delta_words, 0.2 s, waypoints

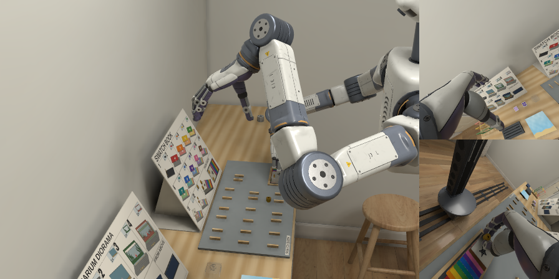R 263 966 1748, -1 100 0, 15 0 -99, 14, tips 15 32 124, 24 61 126, 6 62 125, -9 40 65, -21 39 59. L 25 467 1132, 0 100 0, 98 0 -19, 96, tips 15 12 123, 21 -106 124, 4 -106 125, -13 -107 122, -28 -104 102. Base. Camera 1015, -1 42 91, 100 2 0

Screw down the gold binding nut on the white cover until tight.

R right 1 tipaway 0 close 6t500502500i500496500m500499500l500500500 L right 1 up 1 tipaway 0 B500500500
